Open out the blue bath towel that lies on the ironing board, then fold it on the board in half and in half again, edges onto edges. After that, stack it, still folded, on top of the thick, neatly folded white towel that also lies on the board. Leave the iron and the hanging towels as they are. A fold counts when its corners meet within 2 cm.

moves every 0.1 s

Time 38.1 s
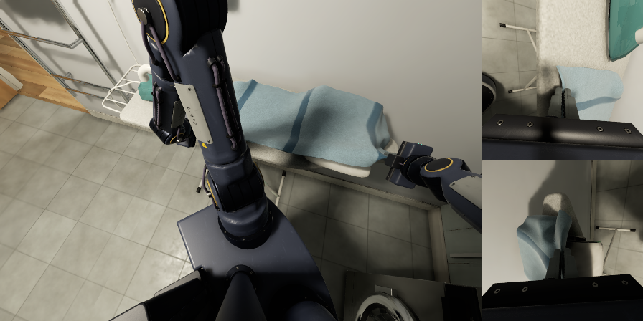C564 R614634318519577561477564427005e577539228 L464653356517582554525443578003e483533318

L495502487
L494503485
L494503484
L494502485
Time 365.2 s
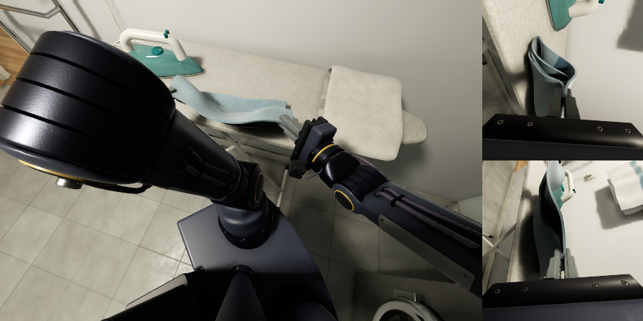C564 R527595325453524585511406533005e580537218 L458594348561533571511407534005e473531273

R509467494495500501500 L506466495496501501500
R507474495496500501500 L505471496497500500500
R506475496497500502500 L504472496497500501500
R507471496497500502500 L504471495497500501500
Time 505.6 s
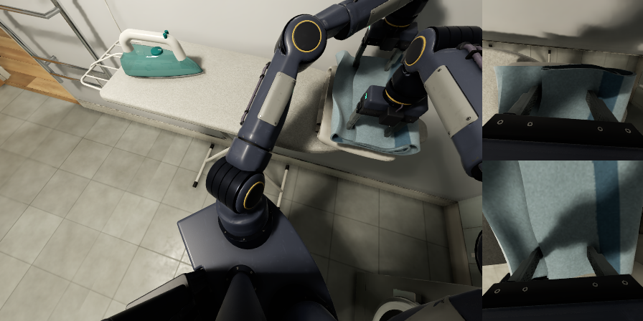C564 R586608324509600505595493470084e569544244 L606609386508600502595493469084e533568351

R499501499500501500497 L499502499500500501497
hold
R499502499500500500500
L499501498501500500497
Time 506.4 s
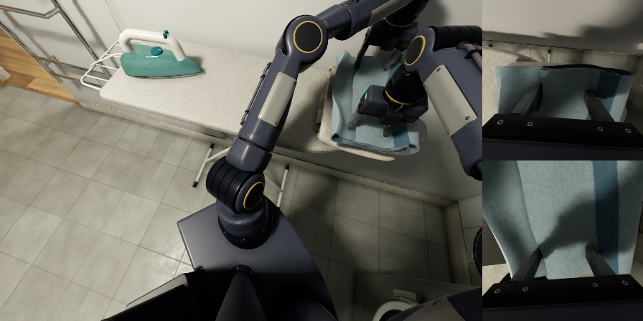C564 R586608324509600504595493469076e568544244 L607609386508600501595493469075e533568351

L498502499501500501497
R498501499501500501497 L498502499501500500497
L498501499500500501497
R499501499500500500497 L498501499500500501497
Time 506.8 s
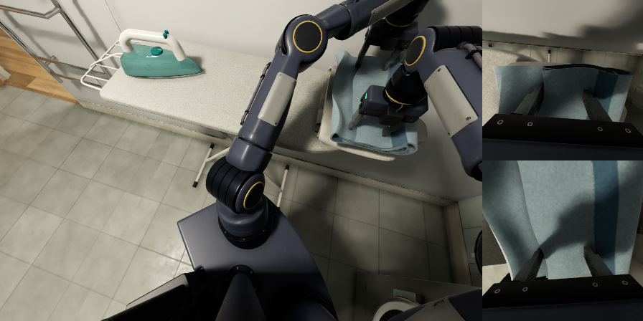C564 R586608324509600505595493469070e568544244 L607608386508600501595493469070e533568351

R499502499500500500500 L498502499500500501497
R499502499500500500497 L498502499500500501497
R499501499 L498502499501500501497
R499501499500500501497 L498502499501500501497
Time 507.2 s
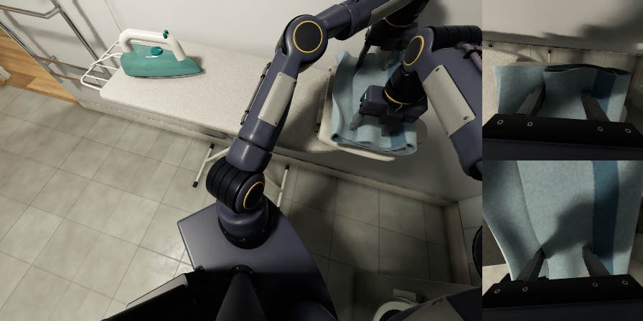C564 R586608324509599504595492469068e568544244 L607609386508600502595493469066e533568351

L498501499500500501497
R499502499501500500497 L498502499500500501497
L498502499501500501497
R499501499500500501497 L498502499501500500497
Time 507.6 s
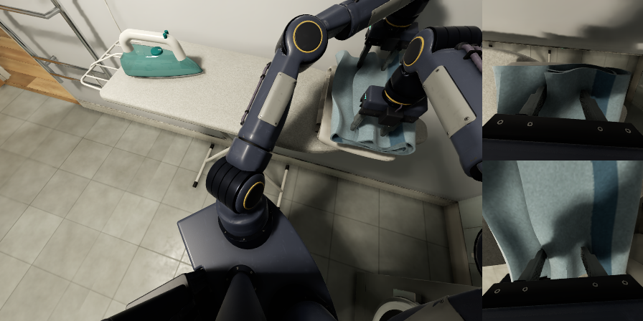C564 R586609324509599505595492469063e568544244 L606608386508600502595493469061e533568351

R499501499500500501500 L498502500500500501497
R499502499500500500497 L498502500500500501497
L498502499500500501497
R499501499500500501497 L498502499501500501497
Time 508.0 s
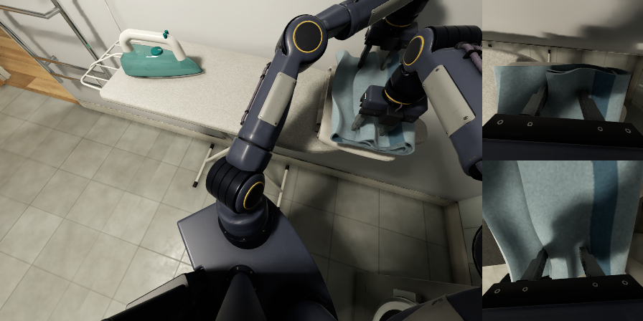C564 R586608324509599504595492469055e568544244 L606608386508600501595493469055e533568351

L498502499501500501497
R499502499501500500497
hold
hold
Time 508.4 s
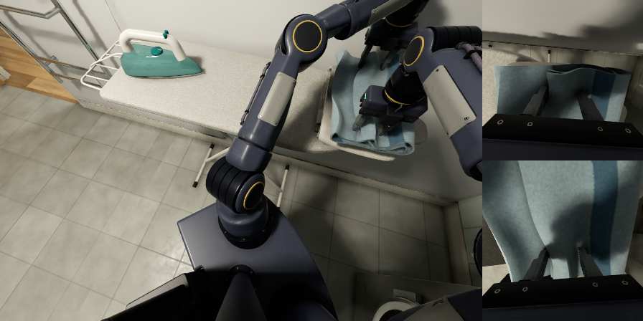C564 R586608324509599505595493469053e568544244 L606608386508600502595493469054e533568351

R499501499500500501500
hold
R500502499 L499502499
R501502498500500500500 L500502499
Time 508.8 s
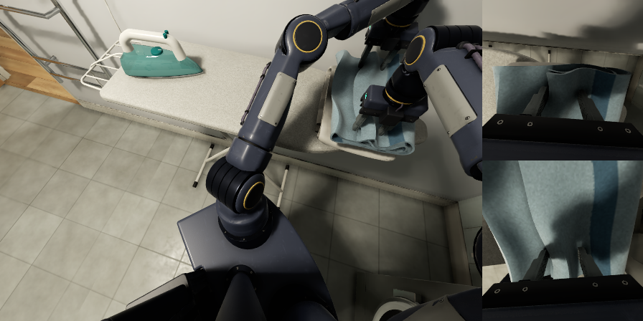C564 R586608324509600504595493469053e568544244 L607608386508600502595493469054e533568351

L500502498
R502502498 L500502498500500500500
R503502498 L501502498
L502502498
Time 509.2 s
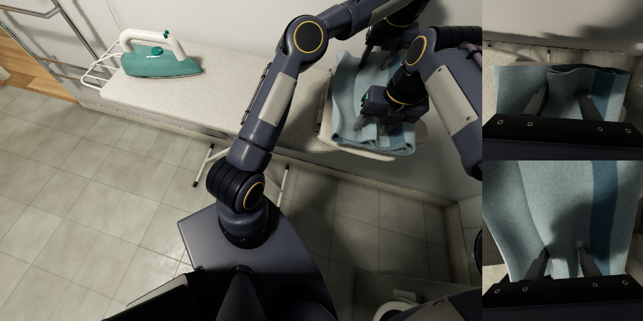C564 R587608324509600504595493469052e569544244 L607608386509600501595492469053e534568351

R503501498500500499503 L502502498
R504501497 L502502498
R503502497500500500500 L502502498
R503501498500500501500 L502502497501500501500
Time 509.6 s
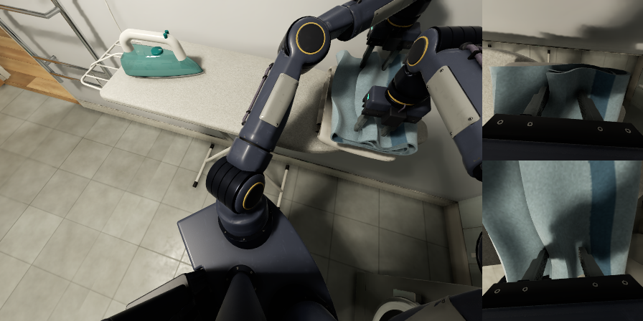C564 R587608324509599504595493469055e569544244 L608608386508600502595493469053e535569351

R503501498501500502497 L502501497501500502500
R503501497501500503500 L502501497501500503500
R503500497501500503500 L503501497501500503500
R503500498501500503500 L502500497501500504500
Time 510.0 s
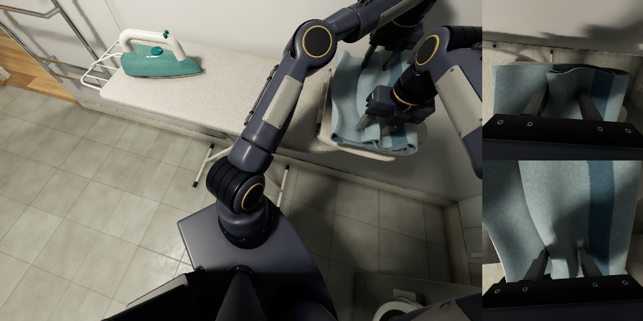C564 R588608323505600506595497470052e571544243 L609608386504600503595497469053e538569349

R503500498501500503500 L502500497501500504500
R503500498501501503500 L502501497501500503500
R503501497501501502500 L502501498501500502500
R503501497501500501503 L502501498501500502500
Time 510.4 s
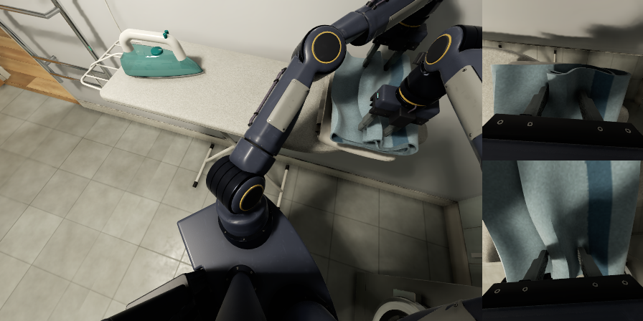C564 R589608323501600507595501469052e572544242 L609608385500600504595501469053e543571347

R502501498500500501500
R502501498500500501500
L501501498
R501501498500500500497
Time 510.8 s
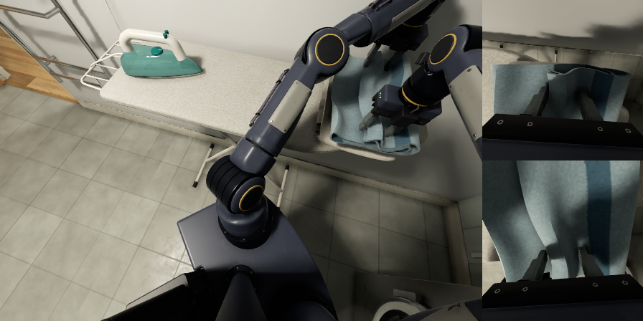C564 R589607323500600507595502469055e573545242 L610608385499600504595502470053e544571346

hold
hold
R501502498500500500509
R500502499
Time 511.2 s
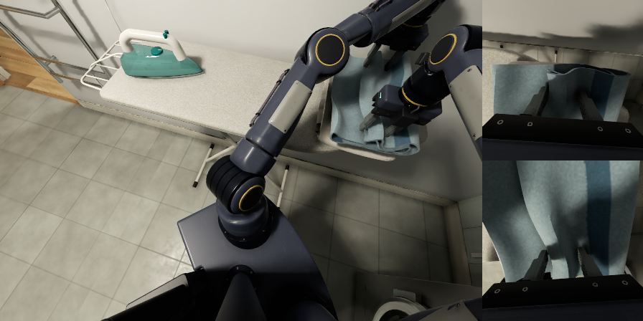C564 R589608323500600507595502469052e573545242 L610608385499600504595502470053e545571346

hold
hold
R500501498501500500497 L500502497500500500497
hold
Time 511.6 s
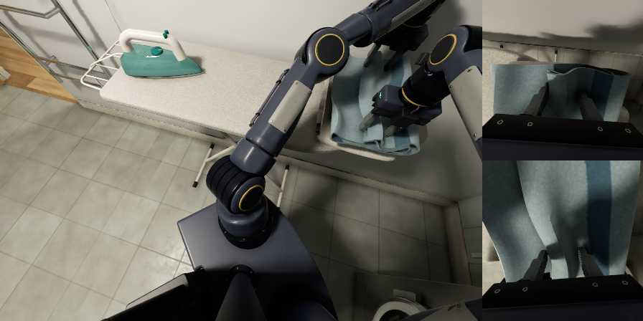C564 R589607323500600508595502469054e573545242 L610608385499600504595502470053e544571346

hold
hold
L500501498501500500497
R500502499500500500497
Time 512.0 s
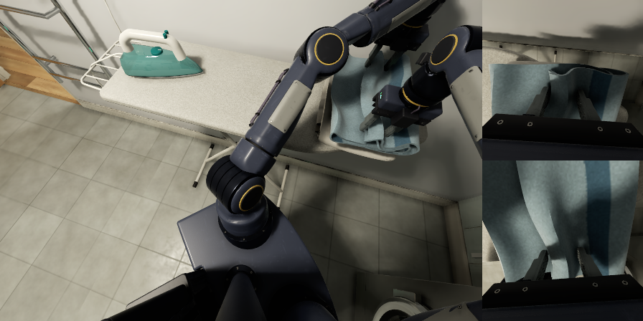C564 R589607323500600508595502470049e573544241 L610608385500600505595502470047e544571346

L499501498500501501497
R499502499500500500497
L499502499500500501497
R499501499500500500497
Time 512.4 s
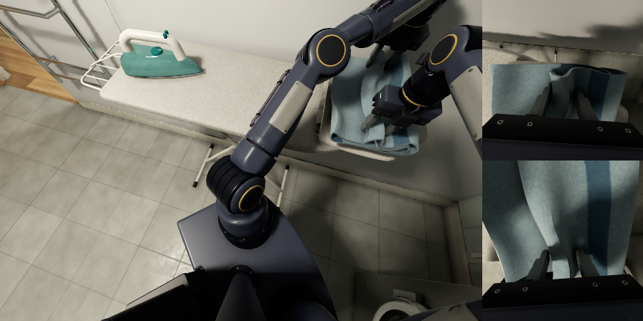C564 R589607323500600508595502470046e573545242 L610608385499600504595502469042e545571345

L498501499500500500497
R500502498500500500497
L498502499501500500497
R499502499500500500497
